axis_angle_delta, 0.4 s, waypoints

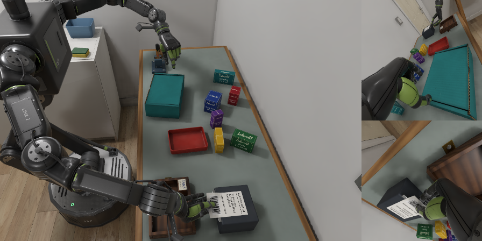R 606 -576 76, 94 26 -24, -24 0 -97, 0, tips 15 39 124, 21 50 125, 4 51 125, -12 47 121, -27 49 110. L 535 86 152, 10 -24 -97, -38 89 -26, 35, tips 15 -13 124, 15 -81 125, 6 -43 74, -10 -41 66, -21 -39 59. Base. Camera 475 -893 789, 8 69 -72, 99 -11 1

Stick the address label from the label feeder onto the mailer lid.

right position: 0.0 0.0 0.0; gripper: 0.0; thumb: 0.2 1.6 -0.6; index: -0.1 -0.9 -0.4; middle: 0.0 -0.4 -0.2; ring: 0.0 0.0 0.0; little: 0.0 0.0 0.0
left position: 0.0 0.0 0.0; gripper: 3.5; thumb: 0.0 0.0 0.0; index: 0.0 0.0 0.0; middle: 0.0 0.0 0.0; ring: 0.0 0.0 0.0; little: 0.0 0.0 0.0
base: 0.0 0.0 0.0
